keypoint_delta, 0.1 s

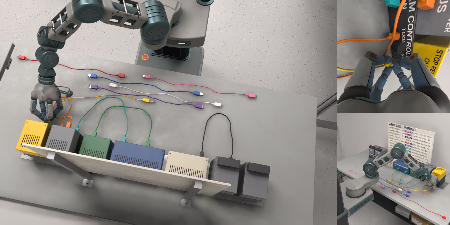R -491 1188 398, -19 71 -68, -81 -50 -30, 8, tips 0 -20 155, 10 0 152, 0 7 151, -19 0 156. Base. Camera 1248, 1 94 34, 100 -1 0

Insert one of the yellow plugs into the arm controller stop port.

R499500497494496498507504502t500523487i477500483m500478483r536500475
